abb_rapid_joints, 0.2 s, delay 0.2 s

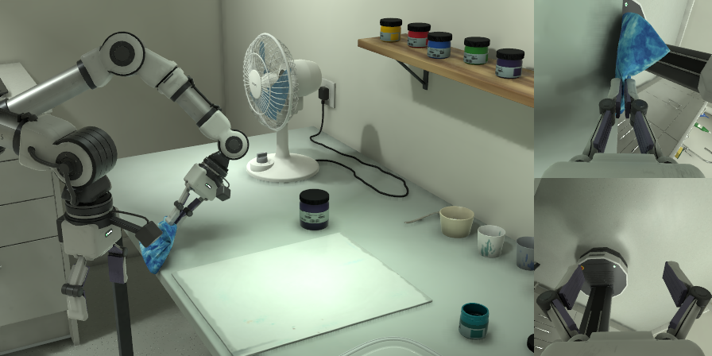R joints 133 0 56 0 -77 0, 679 -248 239, 0 -1 -100, 0 -100 1, 96. L joints 126 26 80 5 -82 -63, 498 346 74, -48 -50 -72, -50 -52 70, 3. Torso joints 513. Camera 1234 -1062 806, -32 87 -37, 94 33 -2
T_ROB_R: MoveAbsJ [133.5,-0.1,56.4,-0.2,-76.9,0.1], vmax, fine, tool0;
T_ROB_R: g_MoveTo 96.0;
T_ROB_L: MoveAbsJ [125.5,26.4,79.8,5.0,-82.3,-63.2], vmax, fine, tool0;
T_ROB_L: g_MoveTo 3.3;
Set_torso [512.8];

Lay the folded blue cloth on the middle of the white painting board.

T_ROB_L: MoveAbsJ [121.0,26.7,67.8,3.3,-86.2,-64.4], vmax, fine, tool0;
T_ROB_L: g_MoveTo 4.8;
